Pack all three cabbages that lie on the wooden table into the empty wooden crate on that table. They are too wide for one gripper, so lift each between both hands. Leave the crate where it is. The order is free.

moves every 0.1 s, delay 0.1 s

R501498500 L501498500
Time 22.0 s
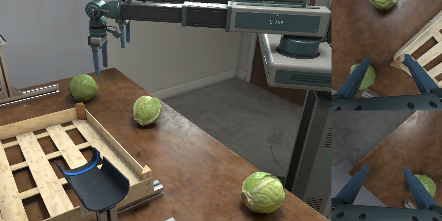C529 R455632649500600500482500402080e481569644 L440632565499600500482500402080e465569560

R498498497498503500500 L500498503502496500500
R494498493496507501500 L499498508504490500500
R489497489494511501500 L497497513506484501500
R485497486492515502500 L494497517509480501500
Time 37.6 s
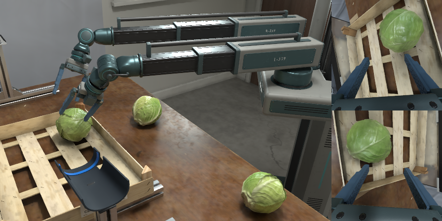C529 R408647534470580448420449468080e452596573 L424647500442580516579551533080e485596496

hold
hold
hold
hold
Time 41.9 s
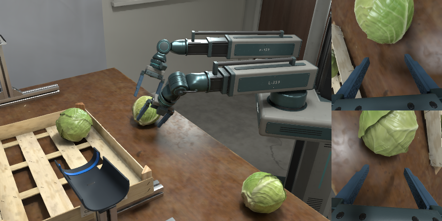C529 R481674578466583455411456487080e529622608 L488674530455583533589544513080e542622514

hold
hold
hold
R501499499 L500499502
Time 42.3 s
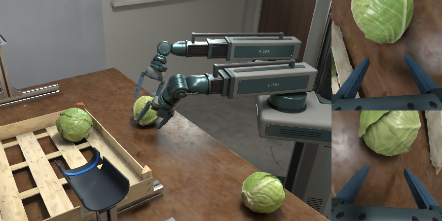C529 R481674578466583455411456487080e529622608 L488674530455583533589544513080e542622514

R502499490 L499499512
R504499480 L498499523
R506499476 L498499528
R506499476 L498499527
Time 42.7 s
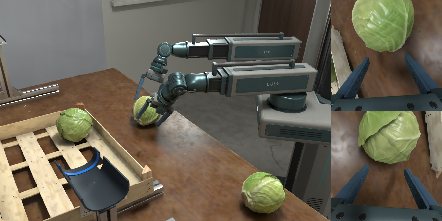C529 R482674572466583455411456487080e529622604 L487674537455583533589543513080e541622518

R504499483 L499499520
R502499490 L500499512
R503499490 L500499511
R503499491 L500498510
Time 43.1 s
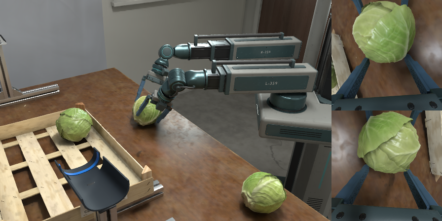C529 R483674568465583457411456487080e531622599 L487674542454583531589544513080e541622524

L500498509
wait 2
R502497491 L500497509
R502492491e497493496 L500492509e496493502
R502484491e497485497 L500484509e497485502
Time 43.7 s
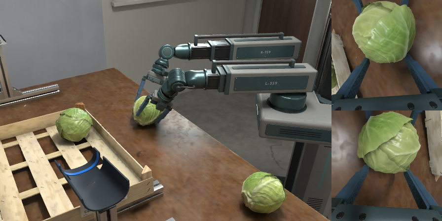C529 R483674568465583457411456487080e531622599 L487674542454583531589544514080e541622524

R503475491e499480498 L501475509e498480501
R503469491e500477500 L501469509e500477500
R503468491e501478500 L501468509e501478499
R503469491e500478499 L501469509e500478500
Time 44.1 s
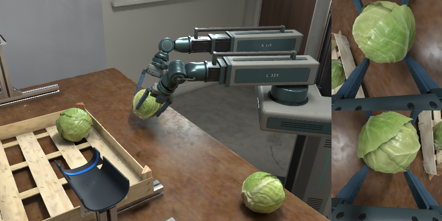C529 R483665568464583457411455487080e531614599 L487665542453583531588545514080e541614525

R503469491e499478499 L500470509e499478500
R503471491e499478499 L500471509e498478501
R503470491e498478498 L500470509e499478500
R503471491e498479498 L501471509e499479501
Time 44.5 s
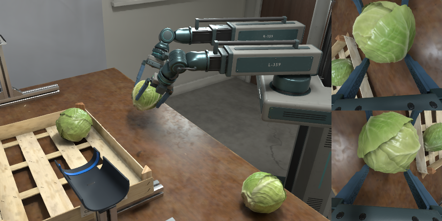C529 R483655568464583457411455488080e531604599 L487655542453583531588545514080e541604524

R503475491e497478496 L501475509e497478502
R503483491e496484496 L501483509e495484502
R502491491 L500491509
L500496509503502500500
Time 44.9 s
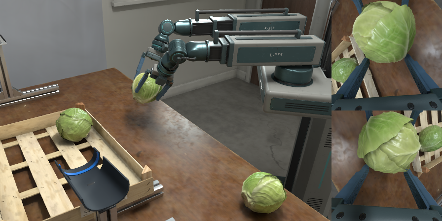C529 R483647568465584458411456487080e531595598 L487647542454584530589544514080e541595525

hold
L501496509
hold
R500496487497497500500 L499496505
R493496477497496500500 L493496496503500501500
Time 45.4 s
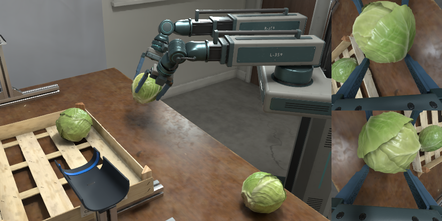C529 R483647568465584458411457487080e531595598 L487647542454584530589543514080e541595525

R485496467497495500500 L486496485503499501500
R478496457497494500500 L480496476503498501500
R474496452497493500500 L477496471502497501500
R474495450497492500500 L476496469502496501500
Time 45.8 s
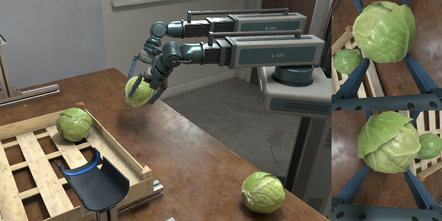C529 R474648556467584456412456482080e522595591 L480647531453583528588544519080e536595518

R474495450497492500500 L476496469502496502500
R474495450497493501500 L476495469502497502500
R474495450497493500500 L475496469501497502500
R474494450497493500500 L475496469501496501500
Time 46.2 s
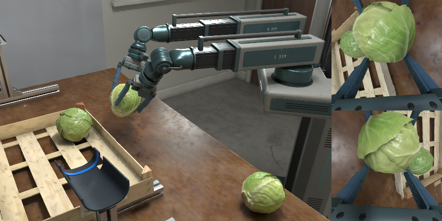C529 R460648536471583453415455474080e503595573 L467647511449583522585545527080e524595504

R474494451497493500500 L475496469501497501500
R474494450497493500500 L475495469502497502500
R474494450497493500500 L476495469501497502500
R475494451497493500500 L476495469501496501500
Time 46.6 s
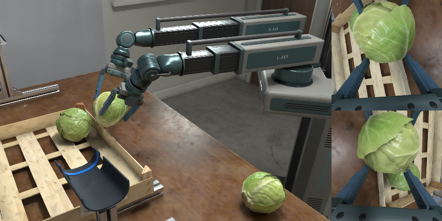C529 R448647520474583451417455467080e491595562 L458647496447583518582546533080e517595495

R475494451497493500500 L476496469501496501500
R474494451497493500500 L475496469501497501500
R477495454497494500500 L477496472501497502500
R483494462497495500500 L482496479501498502500
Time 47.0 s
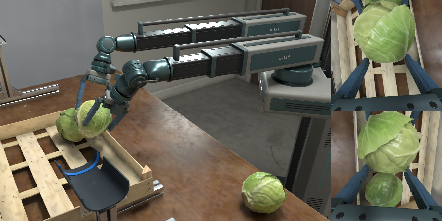C529 R434647501478583449421454459080e472595544 L446647478445582512578547541080e505595480

R491494472497497500500 L488495489501500501500
R498493483 L495495499
hold
L500496508
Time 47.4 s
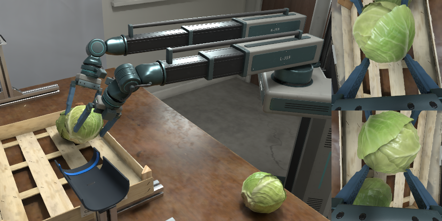C529 R430647496479583448422454458080e468595539 L443647473444582511577547543080e502595477

hold
hold
R504496492 L500498508
R505501492e499507497 L500503508e498507501
R505509492497499499500e500515497 L500511508e498515501
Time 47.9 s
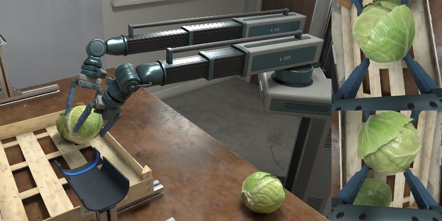C529 R430648495479583448422453458080e468596539 L443648473444582511577547543080e502596477

R504516492e499520496 L500518508e497520501
R504521493e498522494 L499523508e495522501
R504523493e499522493 L500525508e494522502
R505521492e499521494 L500523508e496521501
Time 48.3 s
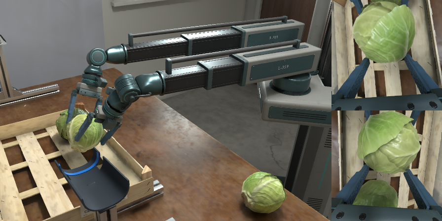C529 R430657495479583449422454457080e467603539 L443657473445583511578546543080e501603477

R505520492e500521496 L500521508e497521501
R504518493e500521497 L500519508e499521501
R504512493e501520500 L500514508e501520501
R504504492e501511499 L500505508e500510501
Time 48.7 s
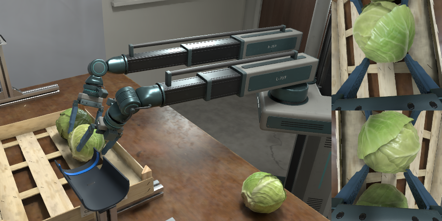C529 R430667496478583448422453458080e467615539 L443667473443582511577548543080e502615477

hold
L499501507
R505498491
hold
R504498492 L500501506
R502498496 L503501500
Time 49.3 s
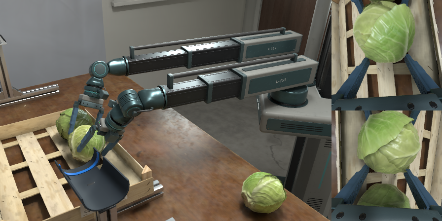C529 R430667496478582447422453458080e467616539 L443667473442581511576548543080e502616476

R498498502 L507501493
R495498508 L511500487
R493497513 L511498484
R496496510 L508498490
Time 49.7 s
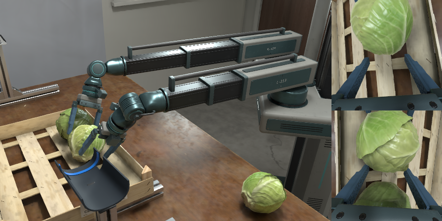C529 R429668498480582446422453458080e466616541 L446667469443581513578547542080e504616473

R499497505
hold
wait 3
R501498502
L501497501
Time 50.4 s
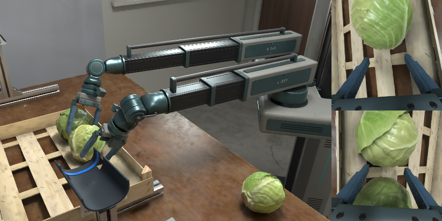C529 R428667499480582446422453458080e464616543 L447667468444582513578547542080e505616471

hold
hold
R501497500
R501494500e500497500 L501494501e500497500
R501487501e500490500 L501487501e500490500
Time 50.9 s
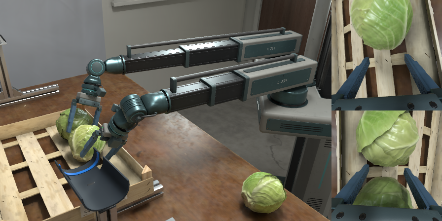C529 R428667500480582446422453458080e464616544 L447667468444582513578547542080e505616471

R501479501e500482500 L501479501e500482500
R501473501e500478502 L501473500e502478500
R501469501e501478503 L501469500e504478499
R501469501e501478504 L501469501e504478499
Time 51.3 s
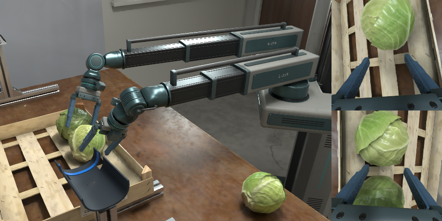C529 R428660500480581446422453458080e465609544 L447660468444582513578547542080e505609471

R501471500e501478501 L501471501e502478500
R501473500e500479500 L501473501e500479500
R501473500e500478500 L501473501e500478500
R501473501e500479500 L501472501e500479500
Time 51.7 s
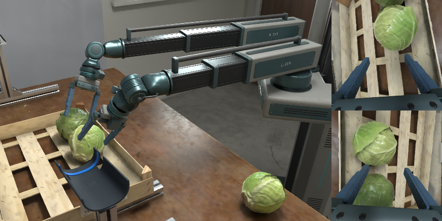C529 R428650500479581445422452459080e465599545 L447650468443581513577548542080e506599471

R501475501e500479499 L501475501e499479500
R501481501e499481497 L501481500e497481500
hold
L501497501
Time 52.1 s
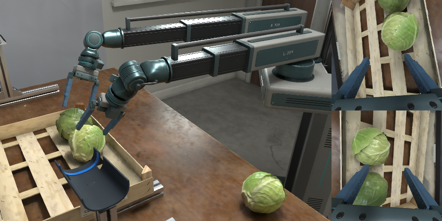C529 R428640500480582446422453458080e464589544 L447640468444582513578547542080e505589471

hold
hold
hold
R511497492500499500500 L512498488500499500500
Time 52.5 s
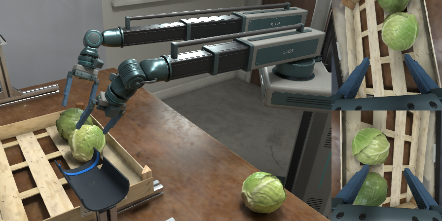C529 R428641500480582446422453458080e464589544 L447641468444582513578547542080e505589471

R522498483500498500500 L524498475500498500500
R532497476500497499500 L535498466501497500500
R537497473499496499500 L541498461501496499500
R540498472499495499500 L546499459501496499500
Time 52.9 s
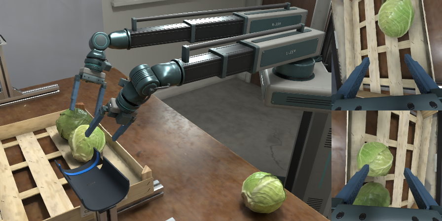C529 R440641490483582445424454455080e474589536 L460641453444582512576546546080e517589460

R542498471500495499500 L548499460501496499500
R543498472500495498500 L550499463501496499500
R544498474500495498500 L551498466500496499500
R544498475500495498500 L552498469500496499500
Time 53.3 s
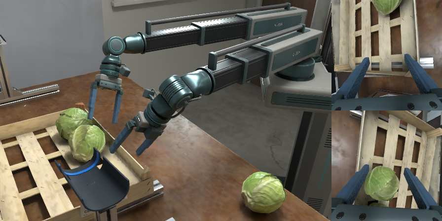C529 R458641477489582444426455450080e487589526 L482641436444582509574544551080e536589448

R546497476500495499500 L554499470501496499500
R547498477500495499500 L556499472501496499500
R547498478500495498500 L556499475501495499500
R548498478499495498500 L558499478501495499500
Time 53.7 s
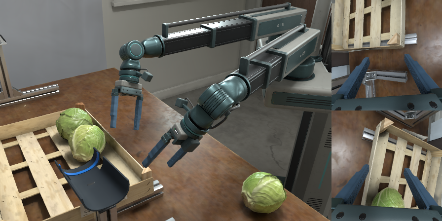C529 R479641466495582443429457444080e503589517 L506641423445583507571542556080e556589439

R549498480499495498500 L558499481501496499500
R551498481500494498500 L560499483501496499500
R551498483500494498500 L560499487501495499500
R551498484500494498500 L561499490501495499500
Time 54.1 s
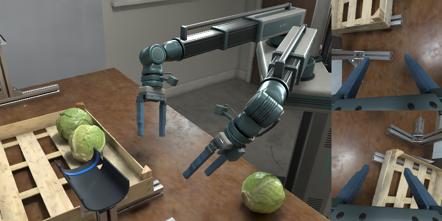C529 R497641458501582443432459439080e514589512 L529642416445583505568541561080e572589435

R553498485500494498500 L562499493501495499500
R555498486500495498500 L562499496502495499500
R555498488500495498500 L561498500502495499500
R556498490500494498500 L561498503501495499500
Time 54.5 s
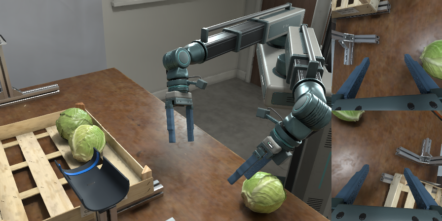C529 R524641450509582444437461433080e536589505 L559642413445583503562539568080e600589436

R556498492500493498500 L561499507501495499500
R556499494500494498500 L560499511502495499500
R556499495500494498500 L558499513502495500500
R546498498500495499500 L546499512501496500500
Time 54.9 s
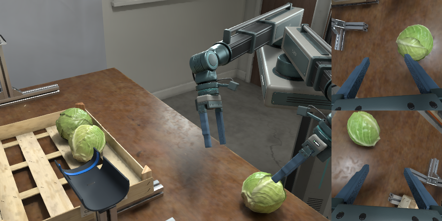C529 R549641447516582445443463427080e554589502 L586641416444583501557537574080e622589442

R532498499500496499500 L532499510501497499500
R517499500 L517499507
hold
hold
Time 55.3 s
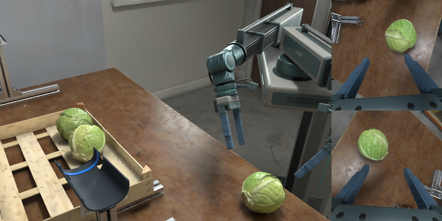C529 R558641446519582446445463425080e561589502 L595641419445583500555537575080e628589445

hold
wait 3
R499499501
hold
hold
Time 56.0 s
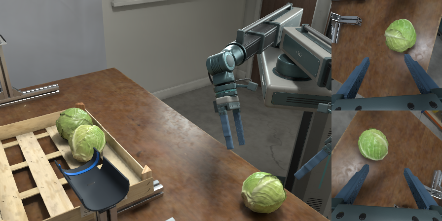C529 R558641446519582446445463425080e560589502 L595642419445583500555536575080e628589445

hold
R500500501 L500500501
R500505501e499506499 L500505501e500506500
R500512501e499513499 L500511501e500513500
R500518501e500518498 L500518501e500518500
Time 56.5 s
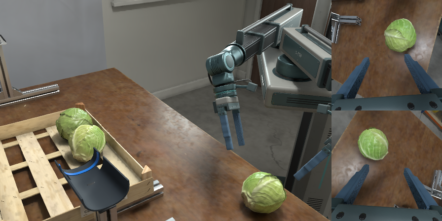C529 R558643446519582446445463425080e560592502 L595644419445584500555536575080e628592445

R500524501e500522497 L500523501e498522500
R500527501e500522495 L500526501e497522499
R500526501e500522496 L500525500e498522499
R501525501e500522497 L500525500e499522499
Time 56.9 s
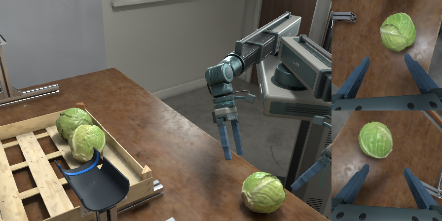C529 R557652447518583447445464425080e560599501 L595652419446584500555535575080e627599445

R501525501e500521497 L501524501e499521500
R500525500e500521497 L500524501e500521500
R500524500e499521498 L500524501e500521500
R500524501e500522499 L500524501e500522500
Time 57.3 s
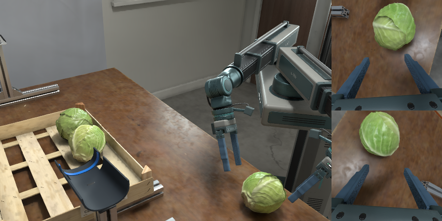C529 R558663446518583448445464424080e560612501 L595664419447585500556535575080e627612444

R500524501498500499500e500521499 L500523501e500521500
R500523501e499521499 L500522501e501521500
R500518501e499521502 L500518501e503521500
R500511501e499515503 L501511501e503515500
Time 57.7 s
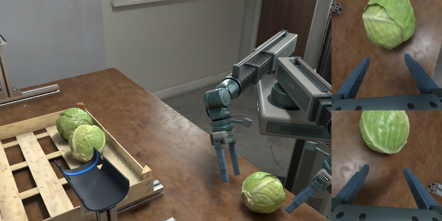C529 R558672446519583448445465424080e560619501 L595673419446584500555535575080e627619445

hold
hold
R500498501 L500498501
R506499497500499500500 L496499504500499500500
